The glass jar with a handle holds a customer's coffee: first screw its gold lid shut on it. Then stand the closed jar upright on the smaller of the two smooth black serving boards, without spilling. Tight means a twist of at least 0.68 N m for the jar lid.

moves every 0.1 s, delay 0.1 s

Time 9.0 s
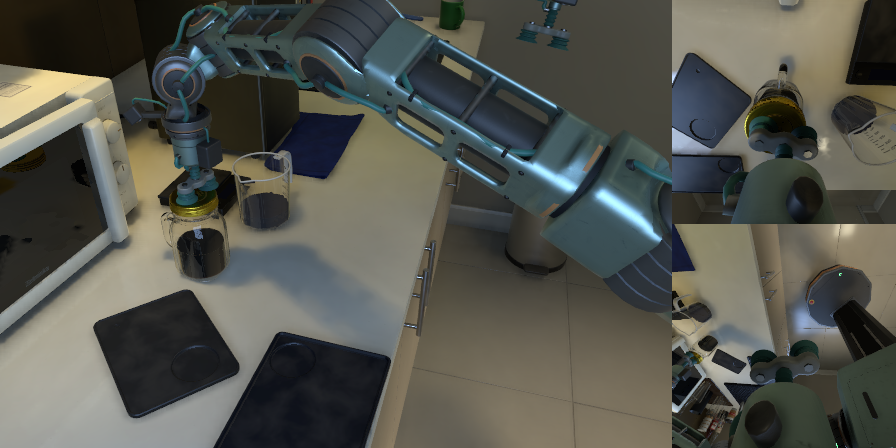C534 R577572472480597483598518488040e663510471 L446621448499600500556500583000e503549403

L499509498500536499500
L499509498500536499500
L499509498500537499500
L499509498500537499500
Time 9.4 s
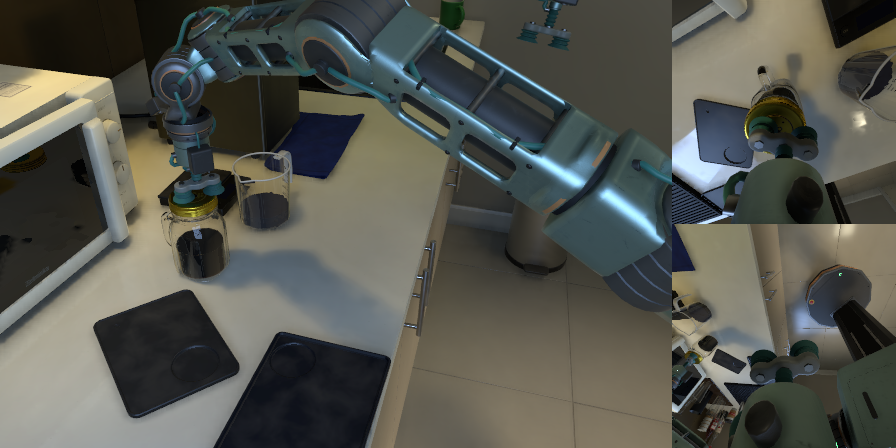C534 R577572472480597483598518488040e663510471 L447621447499600501589501545000e504545401

L498509498500537499500
L498510498500536499500
L498510499500537499500
L498510499499537499500
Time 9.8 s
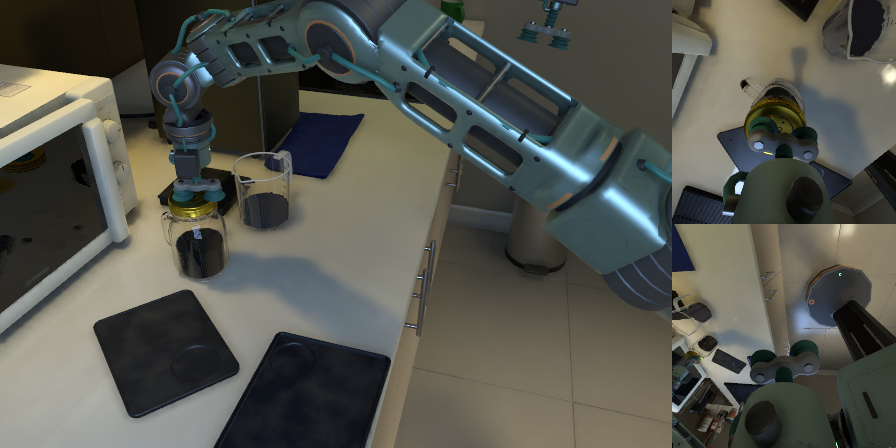C534 R577572472480597484598518488040e663510471 L447621446499600501600501495000e505542400

L498510499499536499500
L498510499499537498500
L498510500499531498500
L499510501500521499500
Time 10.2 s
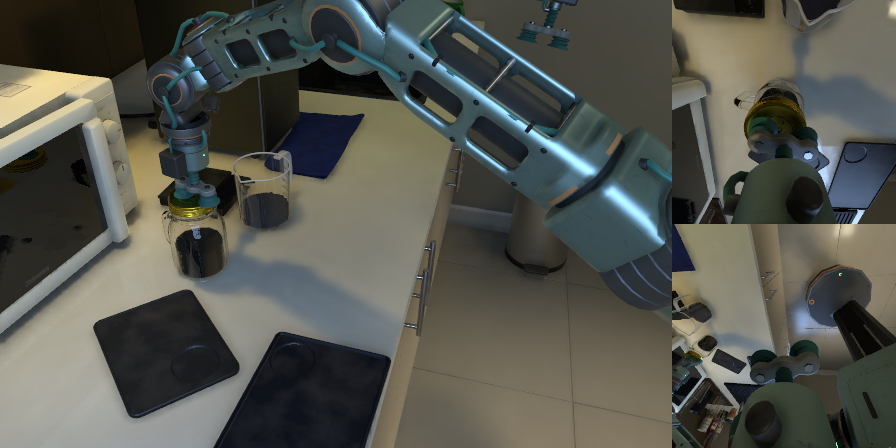C534 R577572472480597484598518488040e663510471 L446621445499600501585501447000e506540400

L499510501500515499500
L499510501499513499500
L500511501499513499500
L499510501499513499500
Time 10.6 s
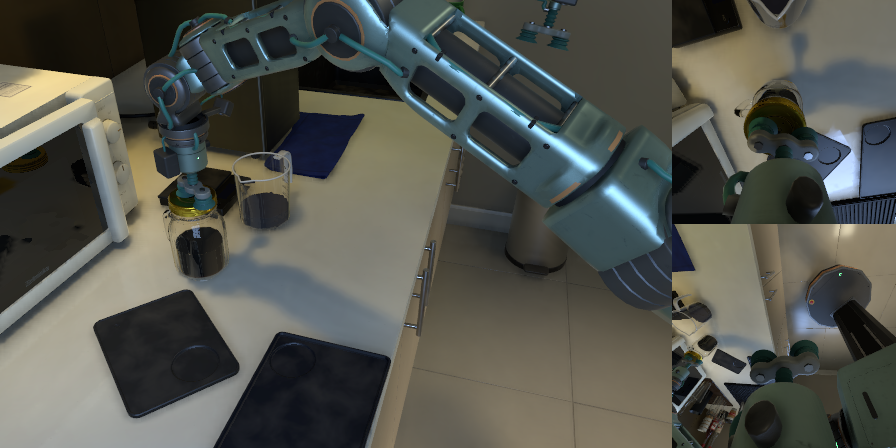C534 R577572472480597484598518488040e663510471 L446622444499600501569502428000e507540400

L499511500499519499500
L499511500499528499500
L498510500499534499500
L499511501499536499500
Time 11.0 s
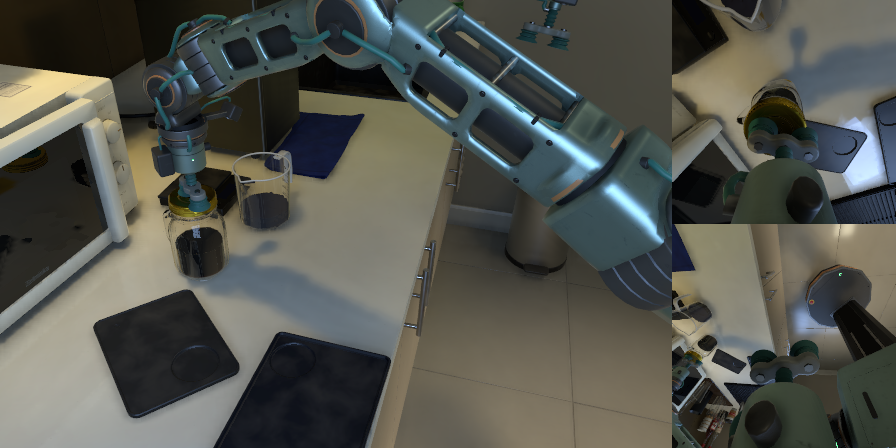C534 R577572472480597484598518488040e663510471 L445622444499600501547501412000e507540401

L499511501499537499500
L499511501499537499500
L499511500499530499500
L500510499499521499500
